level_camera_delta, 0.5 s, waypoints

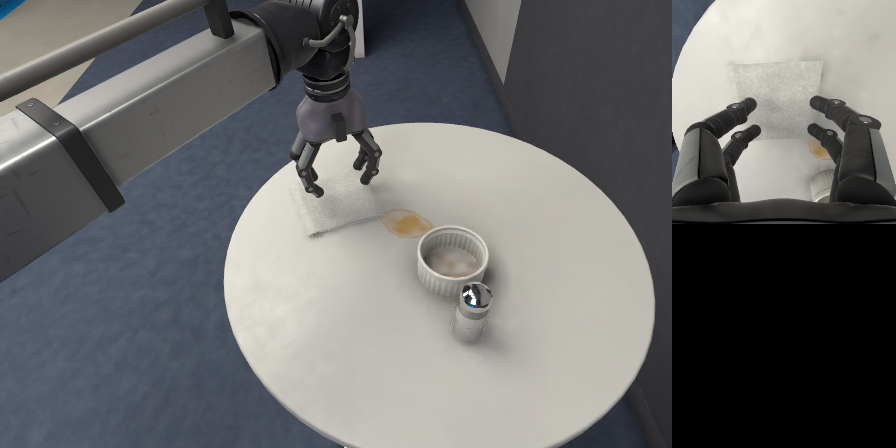R -40 446 505, 0 100 0, 96 0 27, 59, tips 18 -38 146, 18 37 147, -18 37 147, -18 -37 147. Camera 492, -7 74 67, 100 10 0

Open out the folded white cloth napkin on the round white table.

R491499494500500500501t500500501i500500500m500500500r500500500
